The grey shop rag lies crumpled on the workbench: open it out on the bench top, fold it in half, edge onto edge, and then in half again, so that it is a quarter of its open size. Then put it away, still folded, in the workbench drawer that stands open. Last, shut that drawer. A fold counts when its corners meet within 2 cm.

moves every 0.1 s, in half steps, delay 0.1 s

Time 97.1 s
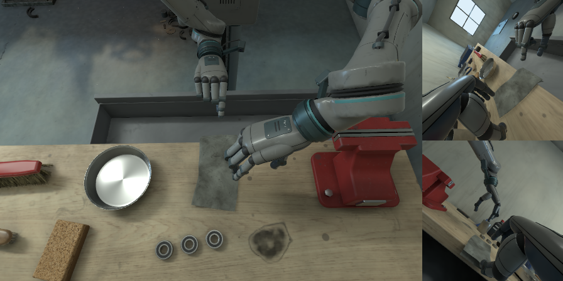C564 R503623328504570429504429430026t515516622i515579623m506536587r491532578l482532570e445542385 L521609290496598479600504497060t515490622i521415623m504415623r487415619l472413605e589579368

L597496527518470499500
L596494525520470499500
L590496524518472499500e541502537
L577498519516476500500e535506533
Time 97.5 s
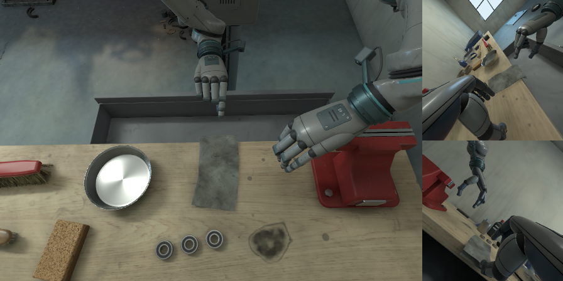C564 R504623329504570429504429430026t515516622i515579623m506536587r491532578l482532570e445542385 L542608296499600492598503520060t515490622i521415623m504415623r487415619l472413605e602578378

L562502513512482498500e523504523
L547504507t501520501
Lt499530502
R508500499 Lt498534502
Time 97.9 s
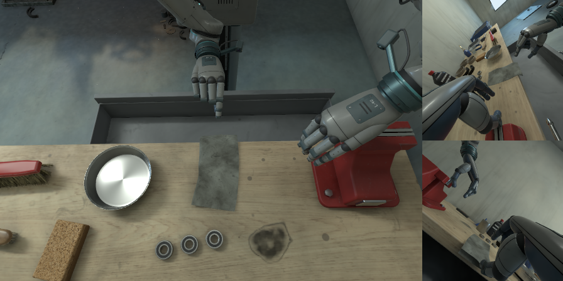C564 R502623329504570429504429430026t515516622i515579623m506536587r491532578l482532570e445542385 L552606300500600500594500533038t517468619i521415623m504415623r487415619l472413605e607578383

Lt498541502
L522520497t497544501
R508500501 L520516499t497546499
L516508500t497546497
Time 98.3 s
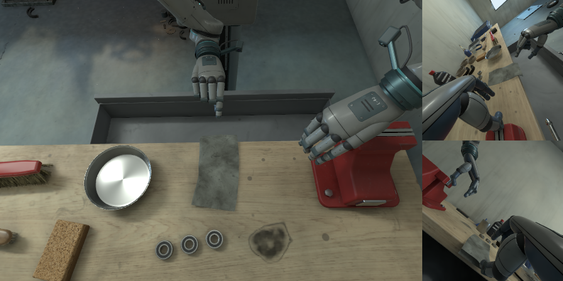C564 R502623328504570429504429430026t515516622i515579623m506536587r491532578l482532570e444542385 L551605299500600500594500533041t517471620i521415623m504415623r487415619l472413605e606577382

L506500499t497542497
L497492496t498535496
L490484497t498528496
L484478498t498518496
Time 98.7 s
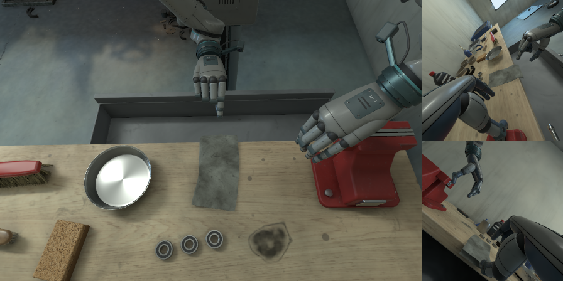C564 R503623329504570429504429430026t515516622i515579623m506536587r491532578l482532570e445542385 L549603300500600501594500534059t519489623i521415623m504415623r487415619l472413605e605576382

L484476500t498509496
R502500500 L482484501t498492500
L488490498500500500500t498486502
Lt498487502
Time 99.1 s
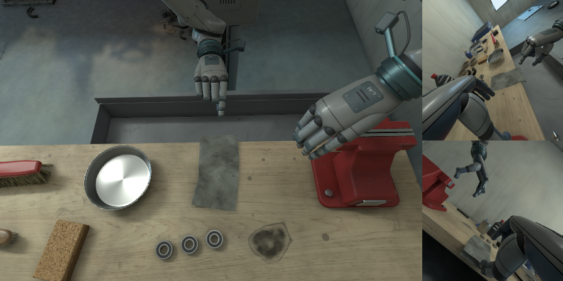C564 R504623329504570429504429430026t515516622i515579623m506536587r491532578l482532570e445542385 L546599300500600500594500534073t517503619i521415623m504415623r487415619l472413605e603573380

L500500500t499492502
Lt500496501
R500502500
R497512494500502500500
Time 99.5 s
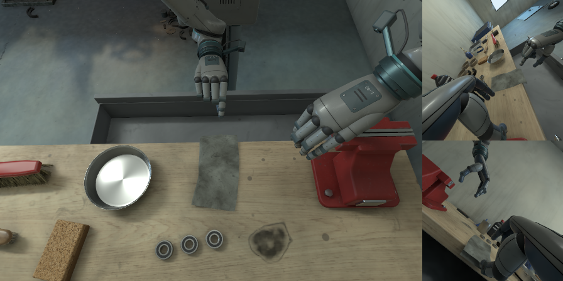C564 R504623329504570429504429430026t515516622i515579623m506536587r491532578l482532570e445542385 L545599299500600500594500534061t515491622i521415623m504415623r487415619l472413605e602573380

R494522487
R493534479500504500500
R492542475
R494546473498504500500e522532471
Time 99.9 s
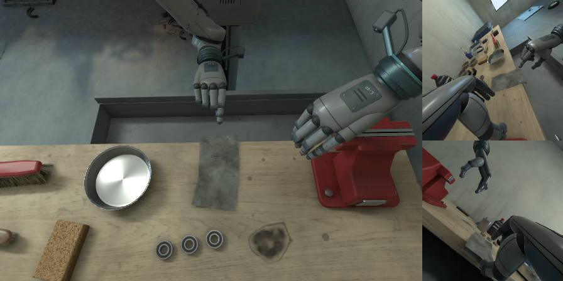C564 R502628326502570429503429430026t515516622i515579623m506536587r491532578l482532570e447545382 L545599299500600500594500534060t515490622i521415623m504415623r487415619l472413605e602573380

R492544471498506500500e518534471 L498500500
R494532471
R496520468
R498508468
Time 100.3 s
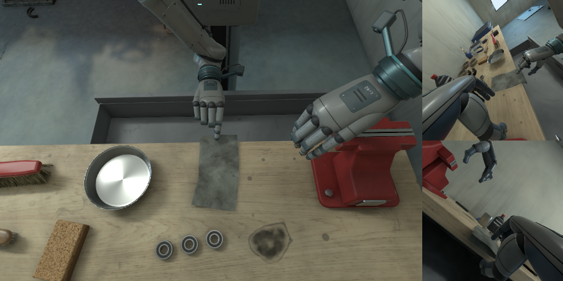C564 R501637319500570428500428430026t515516622i515579623m506536587r491532578l482532570e451551376 L545599299500600500594500534060t515490622i521415623m504415623r487415619l472413605e602573380

R500500468
R500500474
R499498482t500507500i500494500
R499490492t500513500i500488500
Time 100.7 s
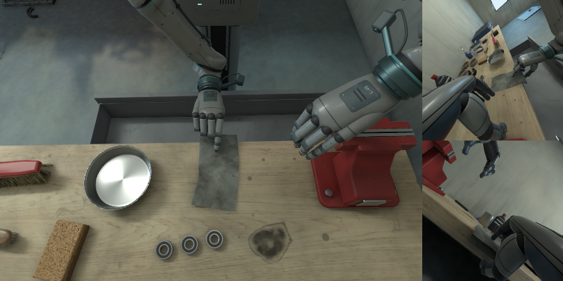C564 R501638313500570428501428430026t515516622i515579623m506536587r491532578l482532570e450554375 L545599299500600500594500534060t515490622i521415623m504415623r487415619l472413605e602573380

R500484502i500488500
R501482504t500511500i500489500
R500480502t501507498i501493499m500500499r500499499l501500500
R500480502t501508497i501492498m500499497r500499496l501500498
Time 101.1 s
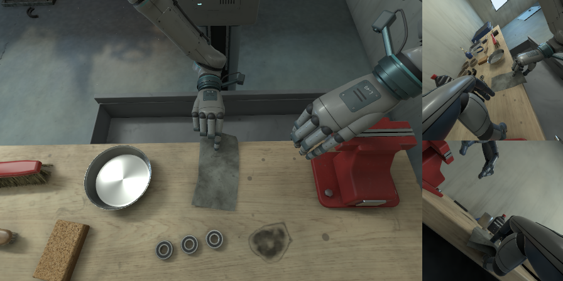C564 R501635312500570428500428430010t515527623i515566623m506536587r491532578l482532570e448552376 L545598300500600500594500534060t515490622i521415623m504415623r487415619l472413605e602573380

R500480502t501509497i501493499m501499496l501500497
R500482502t500507498m501498496r500499496l501500497
R500482502m500499496r500499496l501500497
R500484502t500506499i500496499m500499497r500499496
